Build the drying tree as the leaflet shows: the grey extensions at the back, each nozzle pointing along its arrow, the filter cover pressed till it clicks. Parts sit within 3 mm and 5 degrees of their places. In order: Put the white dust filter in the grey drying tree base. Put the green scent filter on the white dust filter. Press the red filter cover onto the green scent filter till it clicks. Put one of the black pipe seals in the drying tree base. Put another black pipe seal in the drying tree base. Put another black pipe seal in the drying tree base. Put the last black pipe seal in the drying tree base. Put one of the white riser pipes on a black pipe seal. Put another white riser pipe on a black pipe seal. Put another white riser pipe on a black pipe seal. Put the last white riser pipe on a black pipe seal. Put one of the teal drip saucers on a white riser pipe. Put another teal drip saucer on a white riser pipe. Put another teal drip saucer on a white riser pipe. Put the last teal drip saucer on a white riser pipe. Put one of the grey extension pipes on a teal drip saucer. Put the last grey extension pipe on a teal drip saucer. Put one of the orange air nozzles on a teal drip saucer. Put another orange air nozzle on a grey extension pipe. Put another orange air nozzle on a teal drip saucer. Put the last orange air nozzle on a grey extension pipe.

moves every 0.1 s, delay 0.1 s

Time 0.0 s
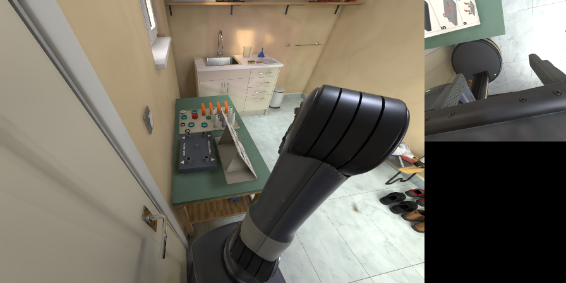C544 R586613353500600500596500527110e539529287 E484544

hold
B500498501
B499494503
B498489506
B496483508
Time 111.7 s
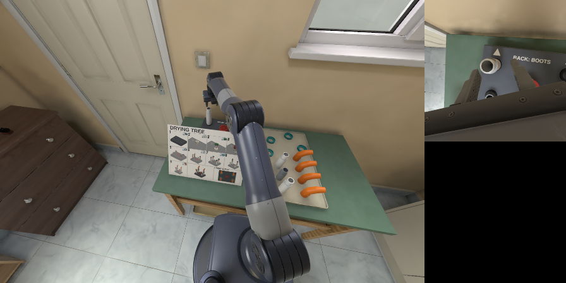C551 R502635437493591542599500516055e524570331 E510551

R545490469496503500497
R545495466495503499500
R543500465495504499500
R542502463495504499500
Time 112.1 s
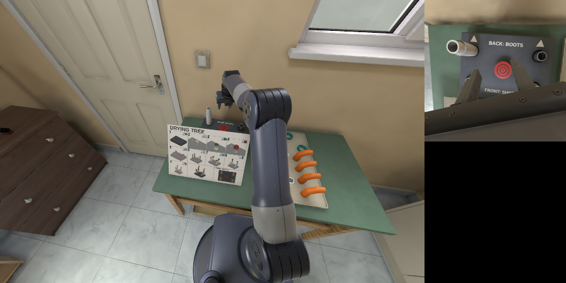C551 R521631423496593536599500512052e532554322 E510551

R541504461494504499500
R539504460494505499500
R537505458494505500500
R535505457494504500500
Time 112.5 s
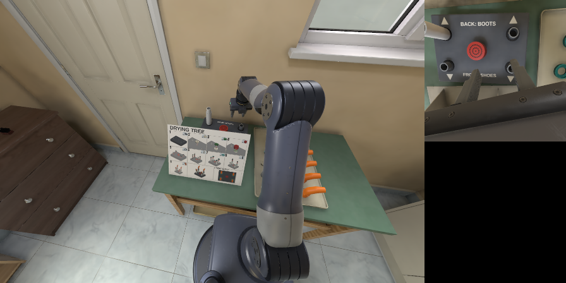C551 R538633406498596529600500505052e540545312 E510551

R533505455494504499500
R531505454494504499500
R529505452494505500500
R528505451494505500500
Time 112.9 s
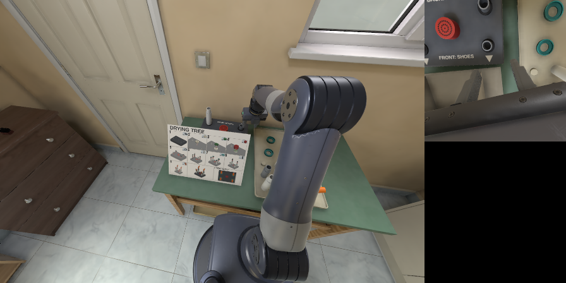C550 R552636387500598521600500499052e545537302 E510551

R525505450494504500500
R523505449494504500500
R520505449494504500500
R519505447494504500500
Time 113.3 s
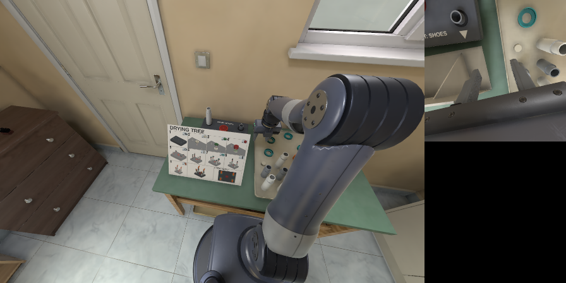C550 R562638365501599513600500492052e548532290 E510551

R516507448495504500500
R514510448495504500500
R512515448495503500500
R511519451495503500500
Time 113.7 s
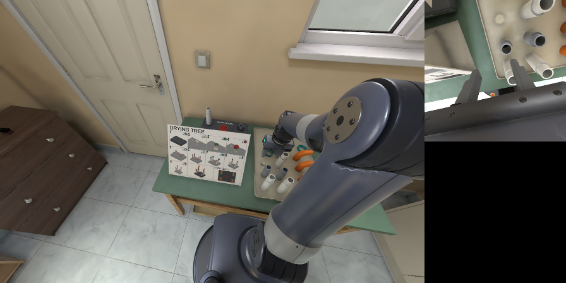C550 R569642342501600505599500486052e549528279 E510551

R508524460496503501500
R505528469497502501500
R502524482
R501518492
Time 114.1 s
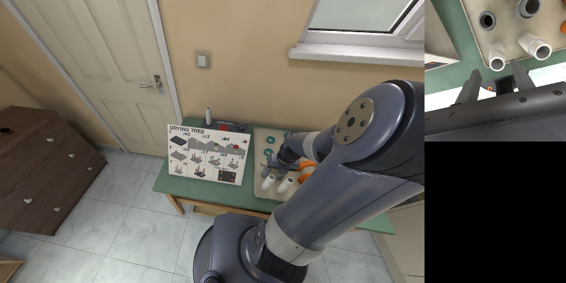C550 R572653326499600500599501483052e551527277 E510551

R500510498
hold
hold
hold
hold
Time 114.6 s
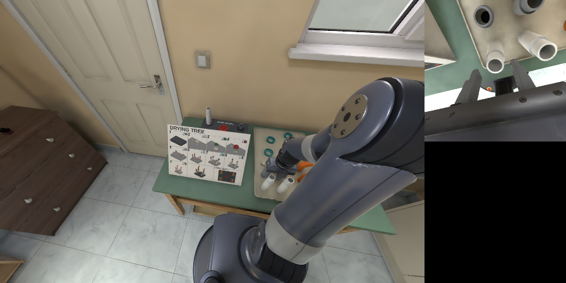C550 R572657325500600500599500483052e553528280 E510551

hold
R500500500
hold
R500500500
R500500500
hold
R500499500
R500493500502500499500
R500488501504500499500
R501491502507500499500
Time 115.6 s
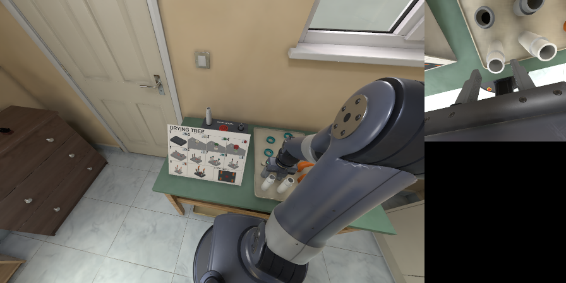C550 R571656325500600501599500483052e552528279 E510551

R502498502508500499500
R502505501507500499500
R501509501505500499500
R500507500
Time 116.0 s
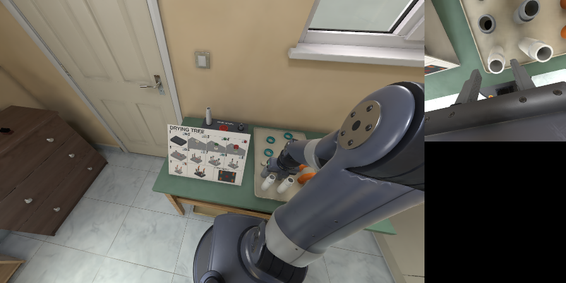C550 R572655326502599512599500483052e551527275 E510551

hold
hold
hold
R501506500
R501514500
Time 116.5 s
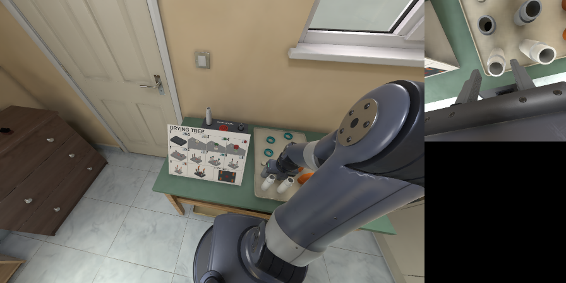C550 R572656326503599514599500483052e551527276 E510551

R500523500
R500528500
R500527500
R500523499
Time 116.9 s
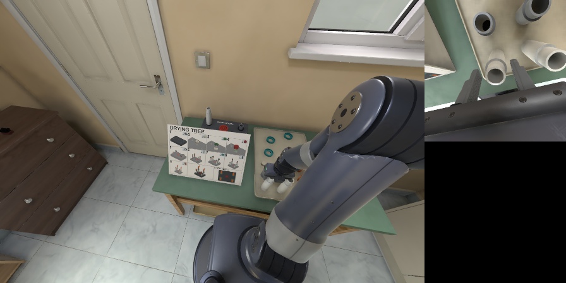C550 R572666327502599513599500483052e556531285 E510551

R500516499
R501511500
R501505500
hold
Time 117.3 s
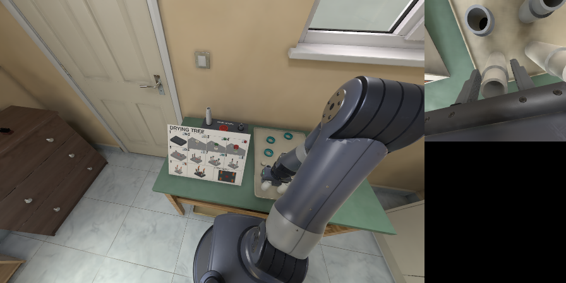C550 R572674326502599513599500483052e559535294 E510551

R500500499
R500500499500500500460
R500500500500500500460
R500500500500500500460
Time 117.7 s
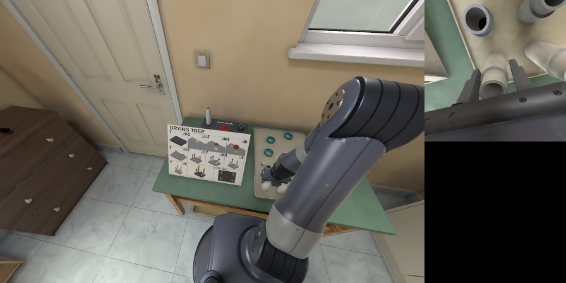C550 R572674326503599514599500483044e560535294 E510551

R500500499500500500460
R500500499
hold
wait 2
R500489500
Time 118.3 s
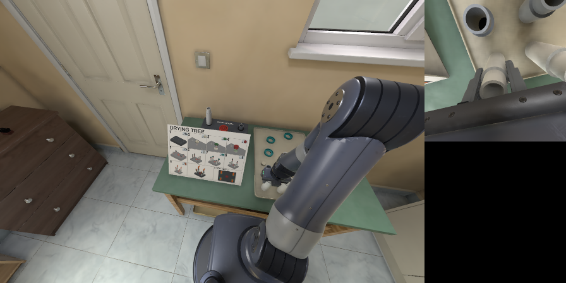C550 R572674326503599514599500483037e560535294 E510551

R500477500
R500464499
R500456500
R500456505
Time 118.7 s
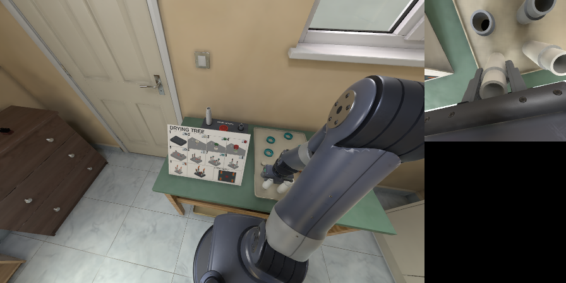C550 R572665326503599514599500483037e555530284 E510551

R501461513
R501468526
R500475538
R498482547
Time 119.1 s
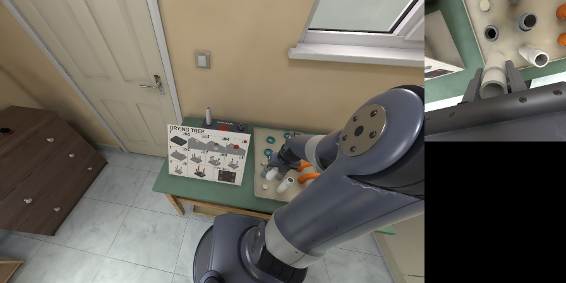C550 R572648333503599514599500483037e549526272 E510551

R496487550
R494491551
R491494551
R486498550
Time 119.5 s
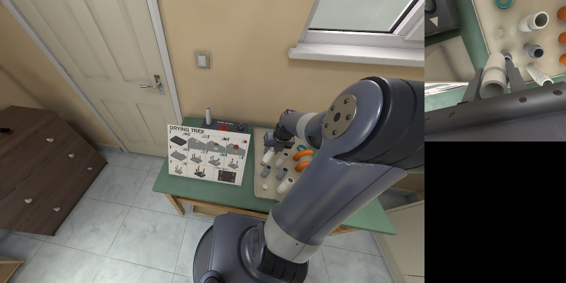C550 R571641354503599513599500483037e550529283 E510551

R482500549
R478501546
R474501544
R470501541
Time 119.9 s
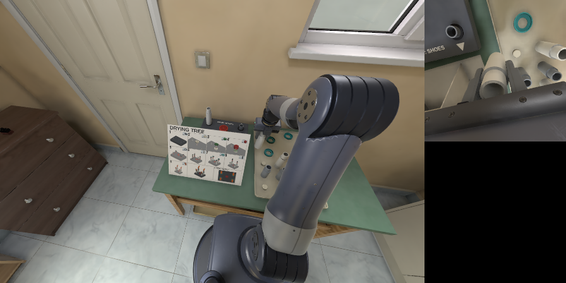C550 R563641376503599513599499483037e549536298 E510551

R466502538
R461502533
R458501529
R456501525
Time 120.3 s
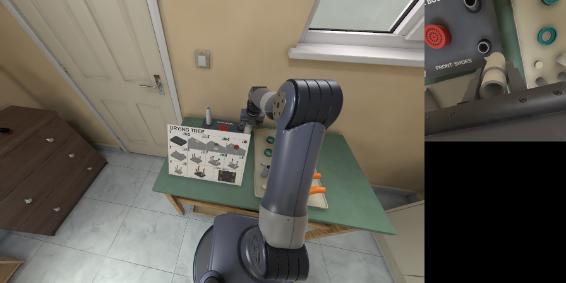C551 R548643393503599513599499483037e544543310 E510551

R453502522
R452501516
R450501513
R450501510
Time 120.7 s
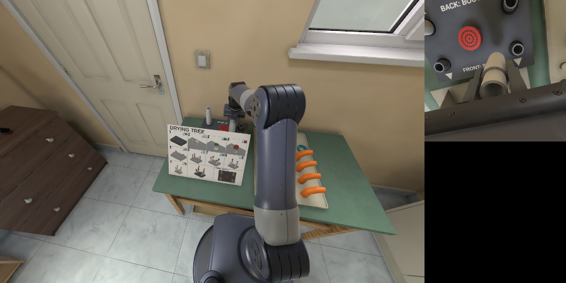C551 R527644403503599513599499483037e534550318 E510551

R449501507
R453502504
R461505502
R474508501
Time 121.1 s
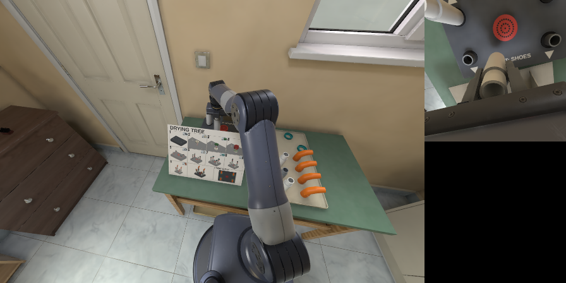C551 R505645407503599513599499483037e524556322 E510551

R485509500
R494505499
hold
hold
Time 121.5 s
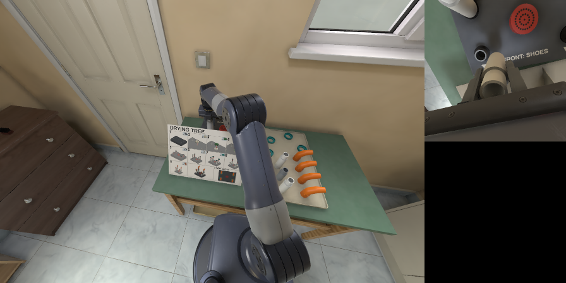C551 R497648407503599513599500483037e520560323 E510551

hold
R501499499
hold
R502499498
hold
R502498498
hold
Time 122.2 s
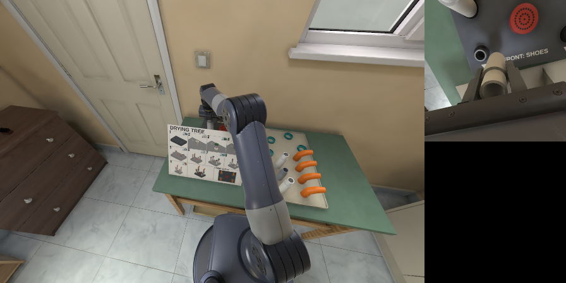C551 R497648407503599513599500483037e520560323 E510551

hold
R494500503
R488502508
R484504511
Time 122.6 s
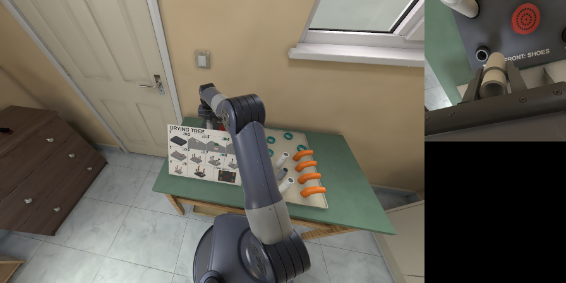C551 R496649408503599513599500483037e519560324 E510551

R484505511
R487505508
R492504505501500501500
R496503502
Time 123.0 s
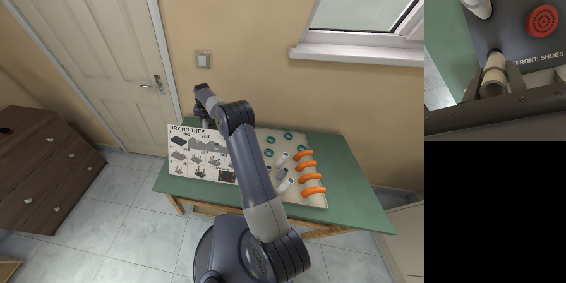C551 R490651413503599513599500483037e516568328 E510551

R499504500
R501506499
R501508499
R501510499
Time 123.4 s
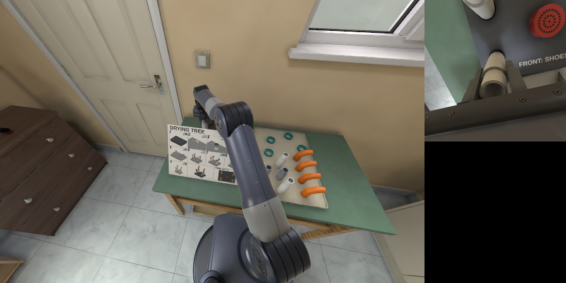C551 R489654413502599514599500483037e515570328 E510551

R500512499
R501511499
R501508499
hold
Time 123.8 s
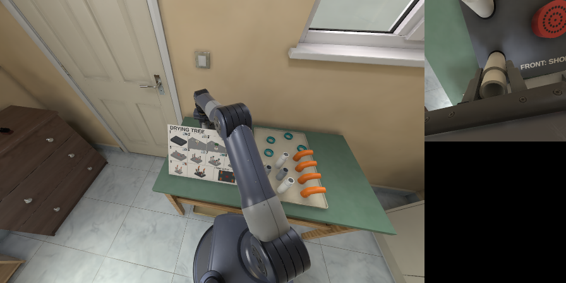C551 R489659413502599514599500483037e515571329 E510551

hold
R501500499500500500514
R501500499500500500513
hold
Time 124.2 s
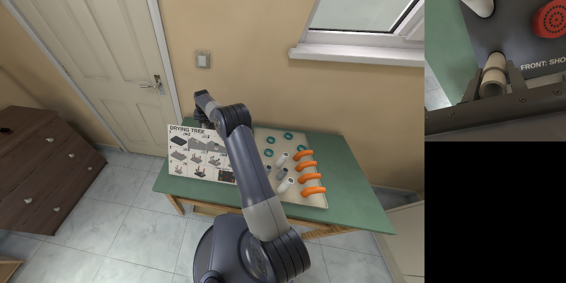C551 R489660413502599514599500483043e515572330 E510551

hold
hold
hold
R500488499
R500475499
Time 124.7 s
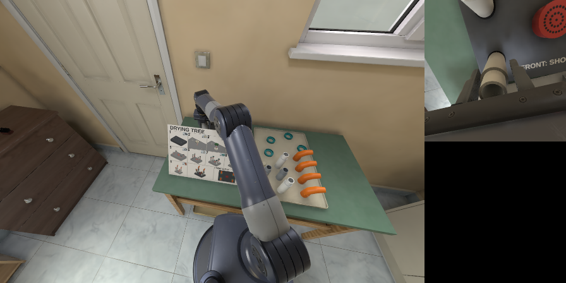C551 R489660413502599514599500483050e515572330 E510551

R501461499
R502454498500500500505
R508458495
R516467491
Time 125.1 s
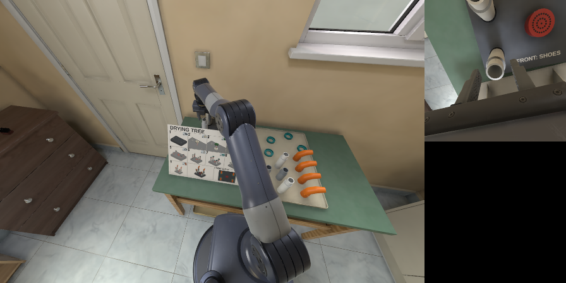C551 R489643413502599514599500483055e516567327 E510551

R531479485500500500497
R543490479501500500500
R549499476
R550505475501500499500
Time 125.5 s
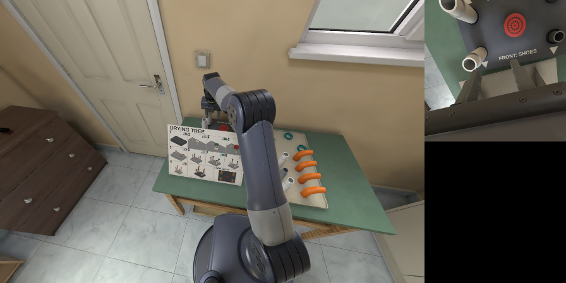C551 R504636406502599515599500483052e523555320 E510551

R549508475501500499500
R549508475502500500500
R550508475
R550507475501500499500
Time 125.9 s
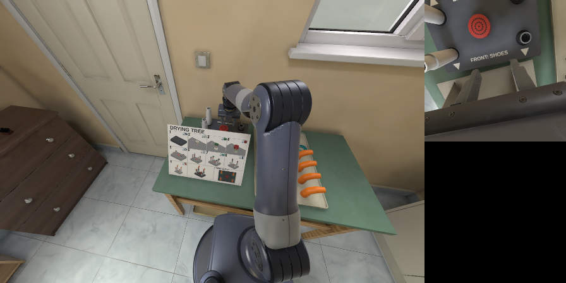C550 R525639396502598517599501483052e533544311 E510551

R550508476501500499500
R549508476501500499500
R549508476502501499500
R549508476
